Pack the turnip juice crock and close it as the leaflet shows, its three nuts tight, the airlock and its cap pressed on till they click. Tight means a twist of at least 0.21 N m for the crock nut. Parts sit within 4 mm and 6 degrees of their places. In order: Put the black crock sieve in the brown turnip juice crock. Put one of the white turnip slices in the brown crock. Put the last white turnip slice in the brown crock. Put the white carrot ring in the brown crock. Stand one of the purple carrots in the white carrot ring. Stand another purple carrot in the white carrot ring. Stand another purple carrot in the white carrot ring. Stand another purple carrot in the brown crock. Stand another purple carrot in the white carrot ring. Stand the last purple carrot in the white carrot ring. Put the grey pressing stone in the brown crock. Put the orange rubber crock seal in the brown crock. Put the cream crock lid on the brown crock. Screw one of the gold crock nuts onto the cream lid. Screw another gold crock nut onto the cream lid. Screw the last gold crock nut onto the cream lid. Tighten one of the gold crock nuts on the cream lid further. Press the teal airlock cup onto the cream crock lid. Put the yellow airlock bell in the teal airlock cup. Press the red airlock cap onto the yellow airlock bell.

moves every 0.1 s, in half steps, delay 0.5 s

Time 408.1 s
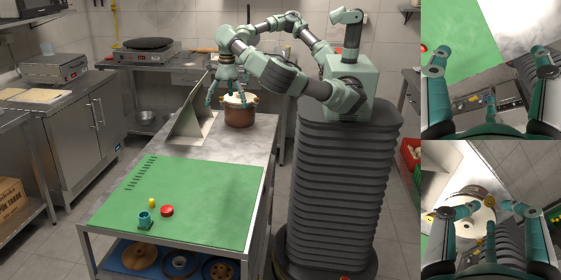C527 R540639701500600501600500504044t500470647i526515647m474515647e608568720 L514615562500600500521500598142t500582647i571459647m429459647e551574503

R478496451500496500500 B500487492
R480498455500496500500 B499488493
R482498459 B499489493
R485498462 B499490494
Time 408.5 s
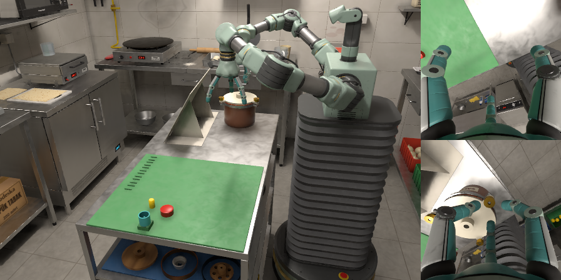C527 R540639701500600500600500504044t500470647i526515647m474515647e607567723 L515615572500600500524500597142t500582647i571459647m429459647e551574513

R488496467500498500500 B500492495
R490496471500498500500e476508485 B500493496
R491496477e478514492 B500494496
R492498481500498500500e481518498 B499495497
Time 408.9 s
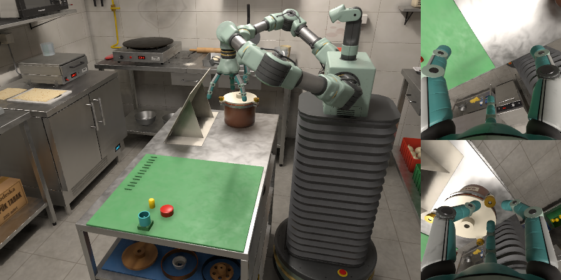C527 R540639701501600500600499504044t500470647i526515647m474515647e606567725 L516615580500600500526500597142t500582647i571459647m429459647e550574520

R495498488e486514499
hold
hold
hold
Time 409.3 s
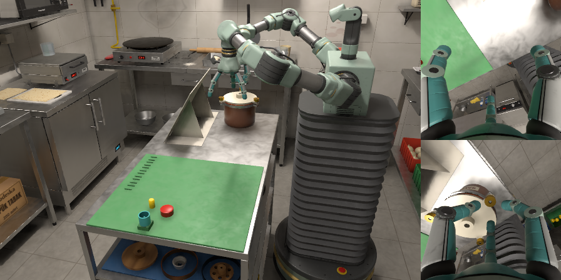C527 R540638700500600501600499504044t500470647i526515647m474515647e605566726 L517615585500600500527500596142t500582647i571459647m429459647e550574525

hold
R503498500
hold
hold
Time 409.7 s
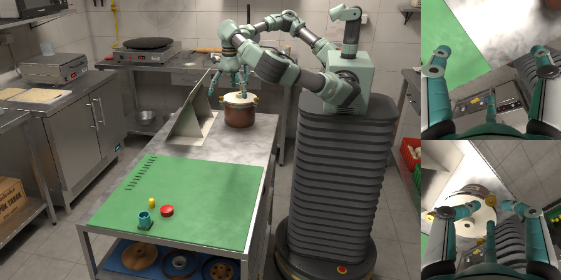C527 R540638700500600500600500504044t500470647i526515647m474515647e604568727 L518615587500600500527500596142t500582647i571459647m429459647e550574527

hold
hold
L506500508502508501500t500495500i496503500m504503500
L512502520502516501500
